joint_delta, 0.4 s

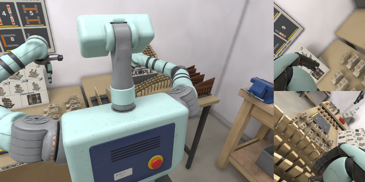R joints 76 55 -58 73 139 -82 -34, 580 -176 113, 0 4 -100, 10 99 4, 12, tips 13 27 104, 18 51 105, 3 52 105. L joints 82 65 -43 110 105 -113 94, 537 203 263, 0 0 -100, -100 0 0, 81, tips 13 10 103, 18 -89 104, 3 -89 105. Torso joints 231. Base. Camera -317 132 658, 77 -36 -52, -40 -92 4

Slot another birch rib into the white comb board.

R489495502498491509489499t500500500i500500500m500500500
